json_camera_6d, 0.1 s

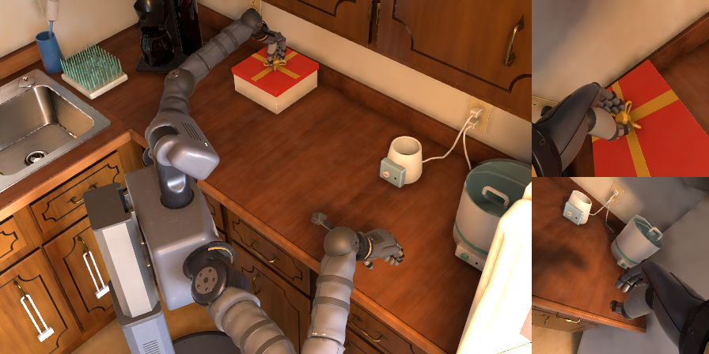R 265 197 1491, 18 63 76, 78 -56 28, 25, tips 15 27 125, 21 67 126, 4 67 125, -13 67 122, -28 69 110. L 34 -405 2179, 1 71 70, -65 54 -54, 25, tips 13 -26 126, 21 -65 126, 5 -66 126, -12 -81 122, -27 -81 109. Camera 1381, -5 -70 -71
{"right": {"position": [0.265, 0.197, 1.491], "rotation": [-0.598, -0.542, 0.591, 0.782, -0.556, 0.281], "gripper": 0.025, "thumb": [0.015, 0.027, 0.125], "index": [0.021, 0.067, 0.126], "middle": [0.004, 0.067, 0.125], "ring": [-0.013, 0.067, 0.122], "little": [-0.028, 0.069, 0.110]}, "left": {"position": [0.034, -0.405, 2.179], "rotation": [0.760, 0.449, -0.469, -0.650, 0.538, -0.537], "gripper": 0.025, "thumb": [0.013, -0.026, 0.126], "index": [0.021, -0.065, 0.126], "middle": [0.005, -0.066, 0.126], "ring": [-0.012, -0.081, 0.122], "little": [-0.027, -0.081, 0.109]}}

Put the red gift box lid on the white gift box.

{"right": {"position": [0.265, 0.197, 1.490], "rotation": [-0.598, -0.542, 0.591, 0.782, -0.556, 0.281], "gripper": 0.026, "thumb": [0.015, 0.027, 0.125], "index": [0.021, 0.067, 0.126], "middle": [0.004, 0.067, 0.125], "ring": [-0.013, 0.067, 0.122], "little": [-0.028, 0.069, 0.110]}, "left": {"position": [0.035, -0.402, 2.183], "rotation": [0.760, 0.450, -0.470, -0.650, 0.539, -0.535], "gripper": 0.010, "thumb": [0.013, -0.052, 0.119], "index": [0.021, -0.056, 0.123], "middle": [0.005, -0.057, 0.123], "ring": [-0.012, -0.078, 0.122], "little": [-0.027, -0.081, 0.109]}}
